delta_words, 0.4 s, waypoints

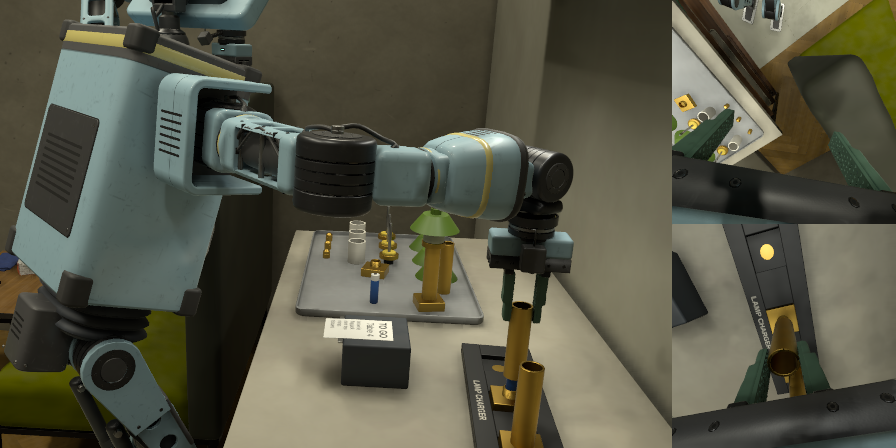R 287 393 921, 0 100 0, 99 0 -11, 31. L -246 170 1667, 0 100 0, -64 0 77, 110. Base. Camera 1382, 1 28 96, 100 -4 0

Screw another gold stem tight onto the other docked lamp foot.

R left 1 down 10 near 1 tipaway 0 close 7 L right 0 B500500500
